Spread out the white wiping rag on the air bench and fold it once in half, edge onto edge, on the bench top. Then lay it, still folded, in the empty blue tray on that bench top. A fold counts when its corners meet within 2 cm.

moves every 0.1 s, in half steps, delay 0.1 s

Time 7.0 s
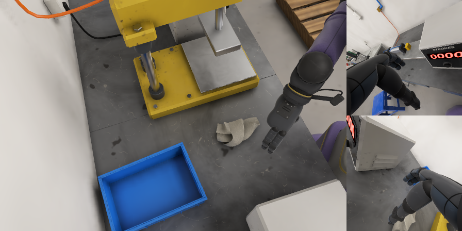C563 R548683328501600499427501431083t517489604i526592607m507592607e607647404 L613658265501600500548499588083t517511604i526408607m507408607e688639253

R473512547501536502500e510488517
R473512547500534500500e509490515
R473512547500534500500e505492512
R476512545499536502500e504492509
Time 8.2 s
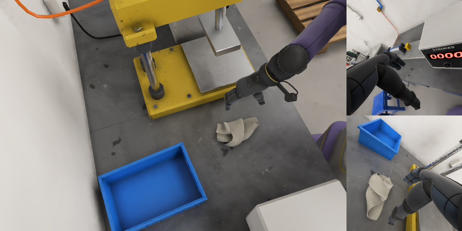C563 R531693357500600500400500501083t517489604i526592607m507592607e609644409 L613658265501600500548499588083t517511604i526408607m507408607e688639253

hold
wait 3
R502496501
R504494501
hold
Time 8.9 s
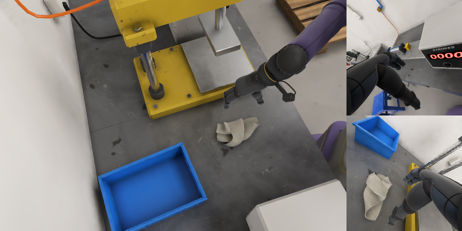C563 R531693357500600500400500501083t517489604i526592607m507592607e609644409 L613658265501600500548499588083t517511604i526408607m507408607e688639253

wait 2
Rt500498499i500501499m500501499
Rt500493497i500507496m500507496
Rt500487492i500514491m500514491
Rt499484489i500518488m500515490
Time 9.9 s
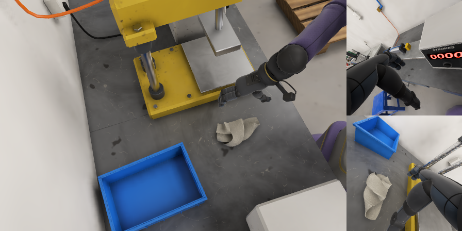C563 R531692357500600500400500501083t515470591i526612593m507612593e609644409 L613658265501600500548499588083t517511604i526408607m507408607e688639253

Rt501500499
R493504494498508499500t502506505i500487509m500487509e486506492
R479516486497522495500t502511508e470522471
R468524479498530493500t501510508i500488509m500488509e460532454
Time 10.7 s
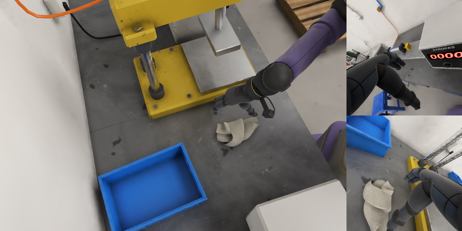C563 R522700351506600497405507530083t517481600i526591606m507591606e598653394 L613658265501600500548499588083t517511604i526408607m507408607e688639253

R467526477496534493500t500508503i500487500m500487500
R467526477496532493500t500514504i500488500m500488500
R466526479498532493500i500488500m500488500
R475518483499524496500i500488500m500488500
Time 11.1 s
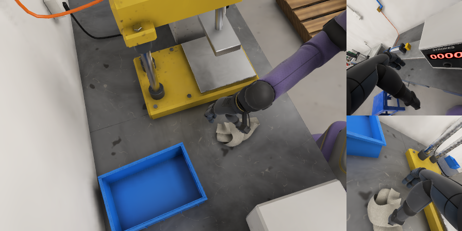C563 R514707345511599492416514552068t517493605i526576607m507576607e590657379 L613658265501600500548499588083t517511604i526408607m507408607e688639253

R490506491499512498500t500510500i500488500m500488500
R500498500t500512500i500488500m500488500
Rt500511500i500489500m500489500
Rt500511500i500495500m500495500
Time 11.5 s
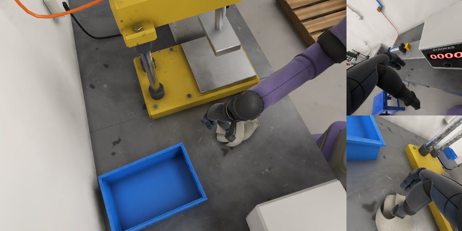C563 R511709344512599490421516559040t517506606i526561607m507561607e588657376 L613658265501600500548499588083t517511604i526408607m507408607e688639253

Rt500511500i500496500m500496500
Rt500511500
Rt500512500
Rt501510498i500493497m500496498
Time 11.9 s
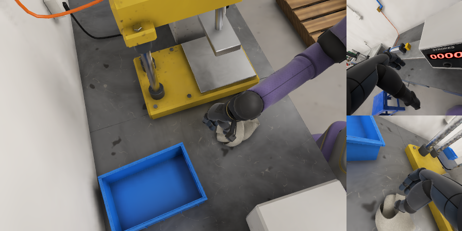C563 R511709344512599490421516559022t517518606i526556607m507556607e588657376 L613658265501600500548499588083t517511604i526408607m507408607e688639253

Rt500505500i500499500m500499500
Rt501510497i500493497m500497499
Rt499500501i500502501m500502501
hold
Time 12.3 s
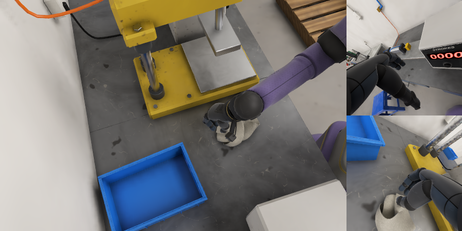C563 R511709344512599490421516559008t518529604i526552605m507552605e588657377 L613658265501600500548499588083t517511604i526408607m507408607e688639253

Rt499496501
hold
Ri500501500m500501500
R504500501
R509516498502498501500
R516534496
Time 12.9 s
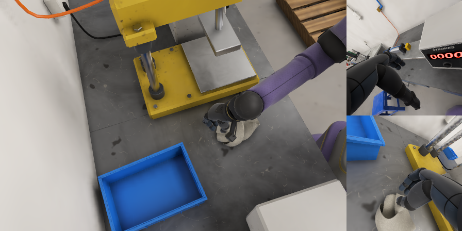C563 R512710344512599491421515559015t517525605i526555606m507555606e589657376 L613658265501600500548499588083t517511604i526408607m507408607e688639253

R512540495
R507534498
R504518501
R506510502500500500500
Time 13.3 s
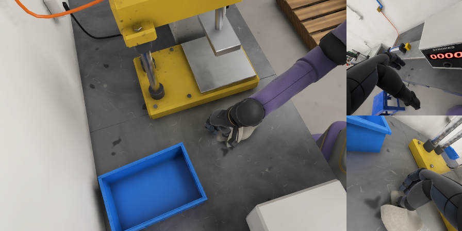C563 R513716343511599492420514559013t517525605i526554605m507554605e589658375 L613658265501600500548499588083t517511604i526408607m507408607e688639253

hold
R506508500m500503502
Rt500496500i500506501m500508502
R509504496501500502500t500495500m500509502e500500506
R514502493503500505500t501493500i500508501m500512502e503500511
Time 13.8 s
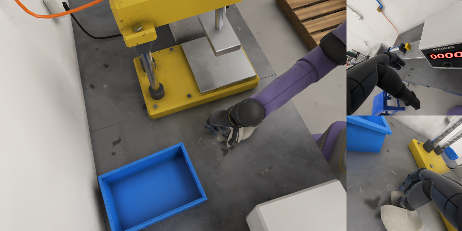C563 R513716343511599492420513559016t516523605i526555605m507555605e589658375 L613658265501600500548499588083t517511604i526408607m507408607e688639253

R514502493505500505500t501491500i500508501m500514502e507500506
R514502493503500505500t501492500m500514501
R514502495503500505500t500491500i500508500m500517500
R513502497t500493500i500505500m500515500e500498506
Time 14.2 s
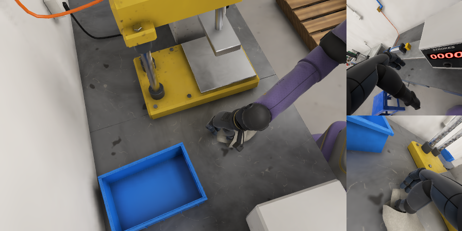C563 R515716341506600495420508559034t517515605i526565606m507565606e591658376 L613658265501600500548499588083t517511604i526408607m507408607e688639253

R513502497501500502500t500488500i500507500m500518499e498498508
R511502497t500490499m500516499
R512502495501500502500t500487499i500505500m500518498
R512500495t500493500i500503501m500517498
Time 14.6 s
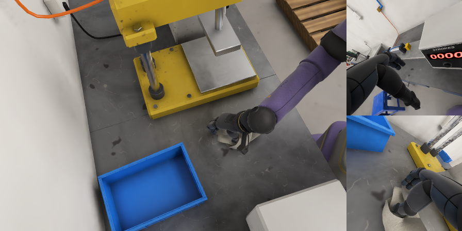C563 R517716340504600497420505559058t517504605i526577606m507577606e591658377 L613658265501600500548499588083t517511604i526408607m507408607e688639253

R512500495t500492500i500503501m500518497
R512498495500500500500t500492500i500503501m500518497e497498505
R512498495t500492499i500502501m500517496e494498507
R509500496501500502500t500494499i500502501m500517496
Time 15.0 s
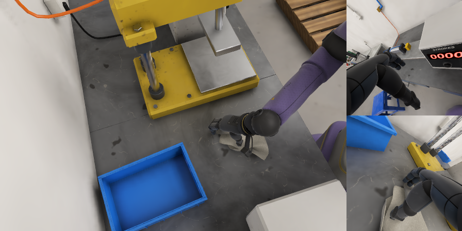C563 R519716339503600498420504559081t517493605i526590606m507590606e592658377 L613658265501600500548499588083t517511604i526408607m507408607e688639253

R512500495i500500501m500512497
R512498495t500496498i500502499m500514495
R512500495t500496498e500500500
R510500494t500494497i500502498m500511494e495498503
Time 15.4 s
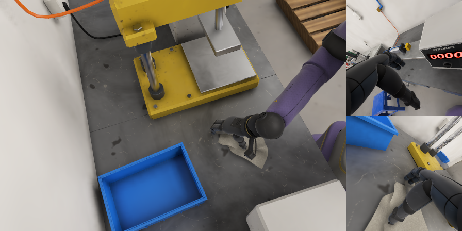C563 R521717337502600499419503559083t517488604i526599604m507599604e592658377 L613658265501600500548499588083t517511604i526408607m507408607e688639253

R509502496t500494497m500503498e496498501
R509504496t500495497i500500498m500501498e501500498
R512504495t500493495i500502497m500502497e503502495
R512504493499500502500t499495497i500503497m500504496e503502495
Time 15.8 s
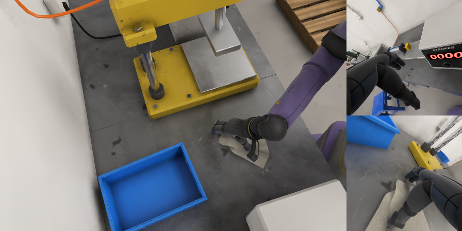C563 R522718336502600499419502559083t517482600i526602601m507602601e592658377 L613658265501600500548499588083t517511604i526408607m507408607e688639253

R510506492t500492494i500506495m500507493e499500498
R510506494500500500500m500507494e494500500
R509506496t501491491i500506495m500510491e496500499
R509506496502500501500t500495494i500504497m500509492e501500496
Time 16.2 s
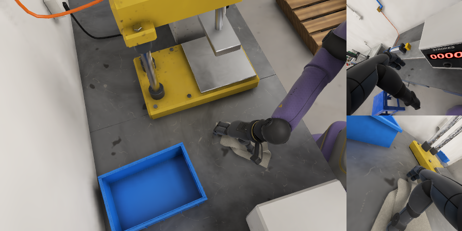C563 R524720335501600499419502559083t517473594i526610595m507610595e592658377 L613659265501600500548499588083t517511604i526408607m507408607e688639253

Rt500496496m500507493
R504498499t500499499
Rm500503497
Ri500498502m500499501
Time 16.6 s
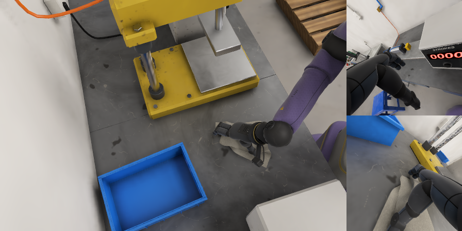C563 R525720334501600500420501559083t517469590i526615590m507615590e592658377 L613658265501600500548499588083t517511604i526408607m507408607e688639253

Rm500498502
R502490501
R502454501499500502500
R503418505t500503503i500494505m500494505
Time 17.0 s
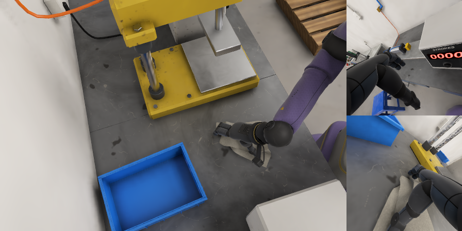C563 R525719334501600500420501559083t517469590i526613592m507613592e593658377 L613658265501600500548499588083t517511604i526408607m507408607e688639253

R507418512501490502500t500510509i500488509m500488509
R511436521501480502500t500511509i500488509m500488509
R514454533500472500500i500488508m500488508e501478568
R517464538500466500500t500505503i500489507m500489507e500470579
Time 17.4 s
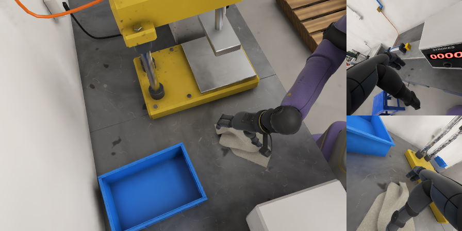C563 R526703337499600500414500551083t517478598i526602601m507602601e594655388 L613658265501600500548499588083t517511604i526408607m507408607e688639253

R517470538500464500500t500503502i500488505m500488505e502466577
R517472538500466500500t500505503i500488503m500488503e503460573
R517472538500466500500t500506504i500489501m500489501 L502498501
R517470538500466500500t500508504i500488500m500488500
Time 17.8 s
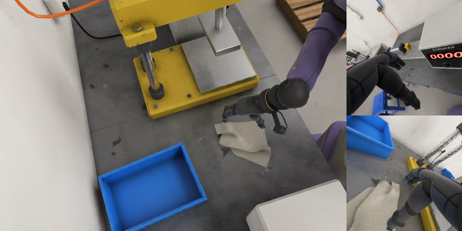C563 R530697346500600500404500526083t517484602i526587607m507587607e595646405 L613658265501600500548499588083t517511604i526408607m507408607e688639253

R519470538500464500500t500511504i500489500m500489500
R517472536500466500500t500513503i500489500m500489500
R510482523500480500500t500511501i500489500m500489500
R504492507t500511500i500488500m500488500
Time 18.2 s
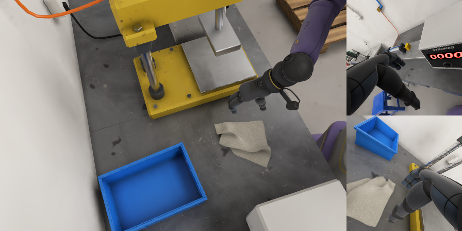C563 R533691353500600500400500502061t517497606i526573607m507573607e596635418 L613658265501600500548499588083t517511604i526408607m507408607e688639253

Rt500509499i500488499m500488499
Rt500510500i500488500m500488500
Rt500511500i500494500m500494500
Rt500511500i500495500m500495500
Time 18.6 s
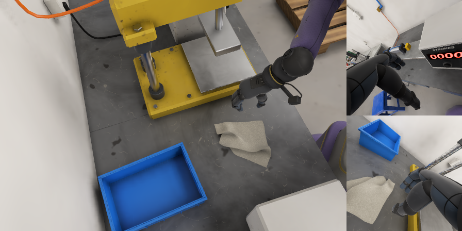C563 R533691353500600500400500501034t517509606i526558607m507558607e596635418 L613659265501600500548499588083t517511604i526408607m507408607e688639253

Rt500511500i500498500m500498500
Rt500508500i500499500m500499500
Rt500510498i500492498m500495499
Rt500501500i500502500m500502500
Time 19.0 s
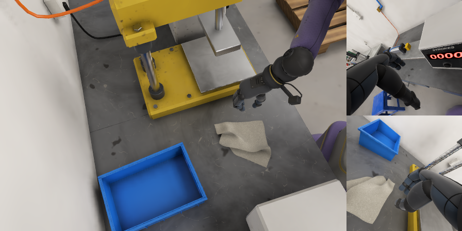C563 R533691353500600500400500501019t517521606i526556607m507556607e596635418 L613658265501600500548499588083t517511604i526408607m507408607e688639253

R501500496500510500500t500490500i500514500m500514500
R499506489500524500500
R498508485500532500500e503542455
R498508485500536500500e503544449
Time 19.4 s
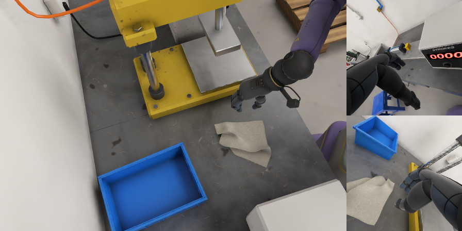C563 R533692352500600500401500513037t517514606i526567607m507567607e597641412 L613658265501600500548499588083t517511604i526408607m507408607e688639253

R496510482499538502500e505544443
R496510482499536502500
R498508483500536500500
R498508485500536500500
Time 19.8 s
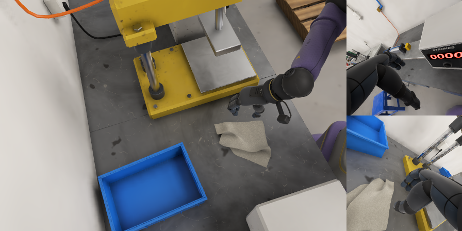C563 R531695348500600500408500540040t517512606i526568606m507568606e598650399 L613658265501600500548499588083t517511604i526408607m507408607e688639253

R496510484500536500500
R496510482500536500500
R496510482500536500500
R496508482500536500500
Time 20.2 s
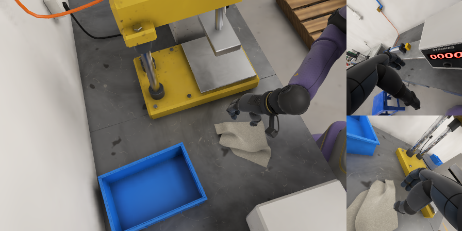C563 R530698344500600500423500563040t517512606i526568606m507568606e598656386 L613658265501600500548499588083t517511604i526408607m507408607e688639253

R496508484502536501500
R496510484501536502500e488512445
R496510484499536502500
R498508483498536499500
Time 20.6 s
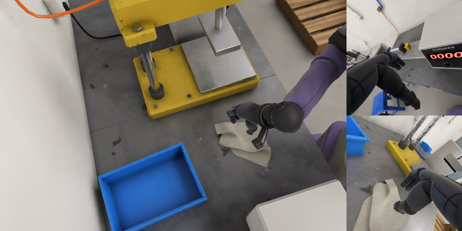C563 R529701340499600501443499582040t517512606i526568606m507568606e596659374 L613658265501600500548499588083t517511604i526408607m507408607e688639253

R498508483500536500500
R496510482500536500500
R496510484500536500500
R496508484500536500500
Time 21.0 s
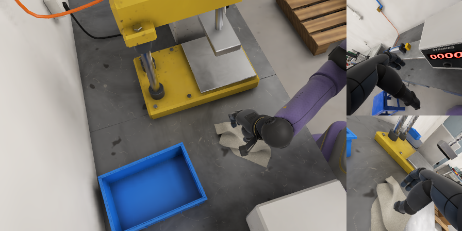C563 R527703336500600500468500595040t517512606i526568606m507568606e593660361 L613658265501600500548499588083t517511604i526408607m507408607e688639253

R496508484500536500500
R496510482499536502500
R499506487499526502500
hold
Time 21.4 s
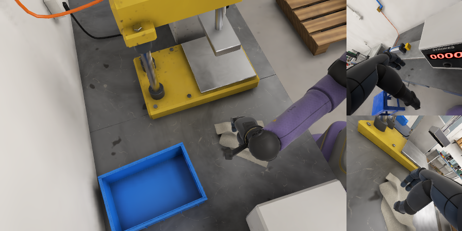C563 R526706333500600500494500600040t517512606i526568606m507568606e590659351 L613658265501600500548499588083t517511604i526408607m507408607e688639253

R502498501500502500500
hold
Rt500499500
R501502502500502500500t500490500i500510500m500510500
R502510507500506500500
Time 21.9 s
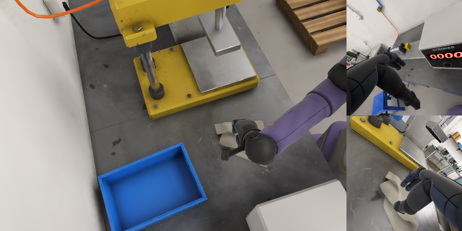C563 R526706332500600500497500600042t517512606i526569607m507569607e590659350 L613658265501600500548499588083t517511604i526408607m507408607e688639253

R504516509502508501500t500492500
R504518509502508501500
R504518509502508501500
R504518509501508498500
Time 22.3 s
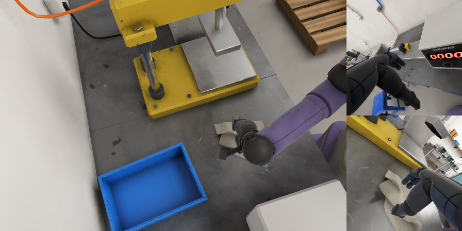C563 R526710334500600502503498600060t517502606i526578606m507578606e589658349 L613658265501600500548499588083t517511604i526408607m507408607e688639253

R504522507500506500500
R503528505
R503522503
R502508501
